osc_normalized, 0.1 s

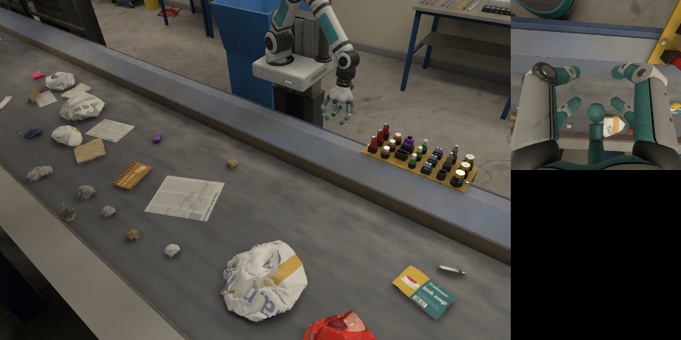R 284 471 263, 24 -2 -97, 75 64 18, 55, tips 0 -51 147, 48 -15 146, 20 28 146, 13 -17 93, -33 -10 147. Base. Camera 1486 1129 1189, -53 -52 -66, -64 76 -8

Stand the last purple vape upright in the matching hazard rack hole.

[0.113, -0.139, -0.033, 0.006, 0.092, -0.002, 0.31, 0.000, 0.000, 0.000, 0.000, 0.000, 0.000, 0.000, 0.000, 0.000, 0.000, 0.000, 0.000, 0.000, 0.000, 0.000, 0.000, 0.000, 0.000]
